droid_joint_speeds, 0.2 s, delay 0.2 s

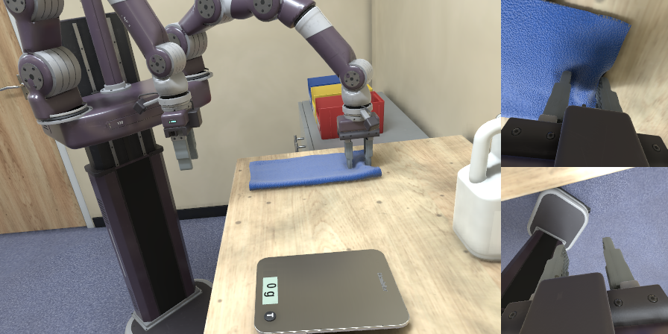R joints -29 9 42 105 0 25 -15, 339 -36 1024, 0 0 -100, 68 -73 0, 48. L joints 17 58 21 60 0 40 118, 542 332 918, 0 0 -100, 72 69 0, 36. Torso joints 823. Camera 1069 -445 1359, -71 57 -42, 67 73 -14

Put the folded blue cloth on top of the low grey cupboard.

[0.00, 0.00, 0.00, 0.00, 0.00, 0.00, 0.00, 0.49, -0.02, -0.07, 0.05, 0.08, 0.00, -0.08, 0.01, 0.83, 0.000]
